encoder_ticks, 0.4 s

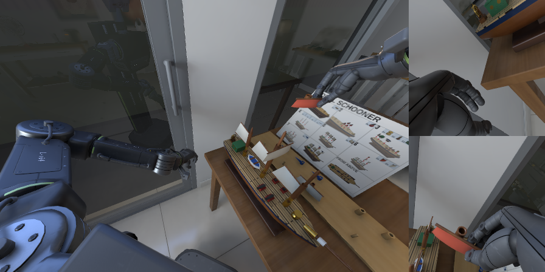R joints 116 50 -86 100 101 -71 39, 522 -132 1141, -8 24 -97, 94 35 1, 0, tips 13 32 105, 21 44 106, 6 45 104, -9 37 47, -19 35 43. L joints 82 67 -117 130 11 -51 88, 453 215 783, 17 -3 -98, -97 17 -17, 21, tips 13 -23 105, 19 -57 105, 5 -56 105, -8 -34 55, -18 -32 50. Torso joints 641. Base. Camera 130 30 1315, 67 26 -69, 35 -94 0
3365,2613,1071,3186,3192,1238,2494,0,13,32,105,21,44,106,6,45,104,-9,37,47,-19,35,43,2984,2814,716,3524,2176,1462,3045,21,13,-23,105,19,-57,105,5,-56,105,-8,-34,55,-18,-32,50,641,0,0,2048

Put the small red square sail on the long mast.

3355,2606,1088,3180,3337,1239,2285,0,15,47,99,18,36,102,5,38,101,-9,37,47,-18,36,43,2984,2814,716,3524,2176,1462,3045,21,12,-23,104,19,-57,105,5,-56,105,-8,-34,56,-17,-32,50,641,0,0,2048
